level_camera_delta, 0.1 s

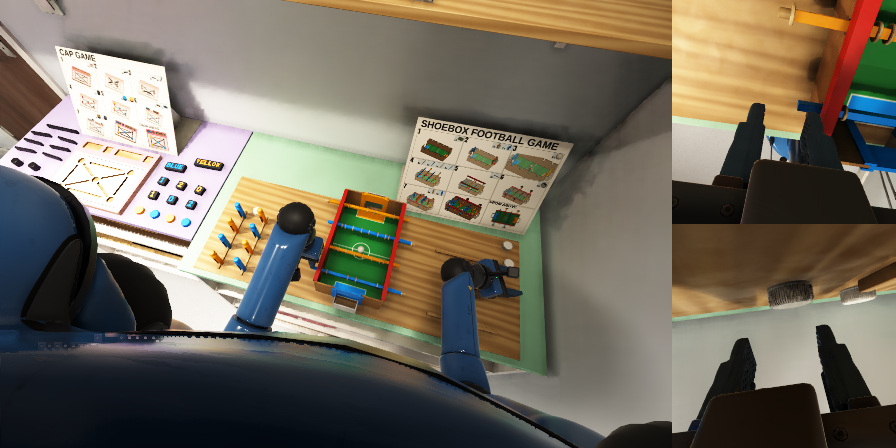R 495 825 261, 87 49 4, -4 0 100, 52. L -82 764 304, 0 100 0, 96 0 -29, 32. Base. Camera 876, 0 88 48, 100 0 0

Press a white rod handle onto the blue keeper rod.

R500500500500500500500 L500500500 B500500500
